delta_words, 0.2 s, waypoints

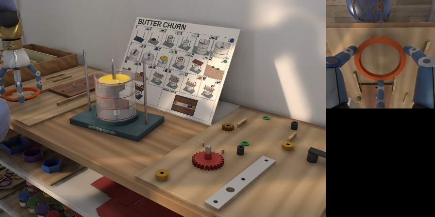R -480 417 1130, 0 100 0, -35 0 94, 116, tips 0 -66 147, 56 32 147, -58 33 147. Base. Camera 475, -1 39 92, 100 1 0

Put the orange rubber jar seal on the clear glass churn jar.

R up 2 tipaway 0 close 15t500507501i491495501m509495501 B500500500
